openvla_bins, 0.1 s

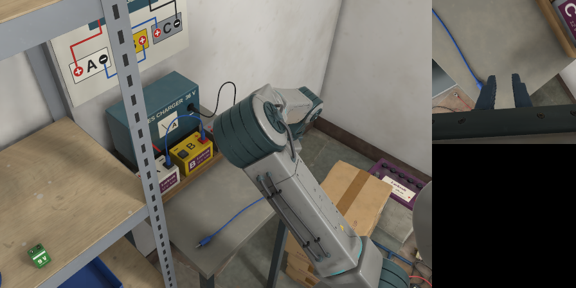R 157 39 1104, -24 59 77, -22 -80 55, 24. Base. Camera 907, -1 -70 -72

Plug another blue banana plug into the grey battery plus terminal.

130 132 128 128 128 115 53 128 128 128
